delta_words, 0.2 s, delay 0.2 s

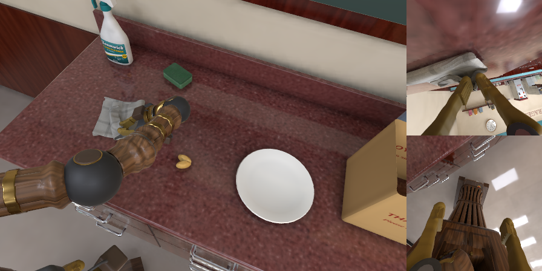R -148 431 -22, 0 100 -1, 39 -1 -92, 100. L -204 653 429, -79 60 10, -13 0 -99, 8. Camera 1574, 5 85 53, 100 -6 0

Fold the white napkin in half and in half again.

R right 0 tipaway 0 L right 5 up 18 tipnear 1 tipright 7 open 16
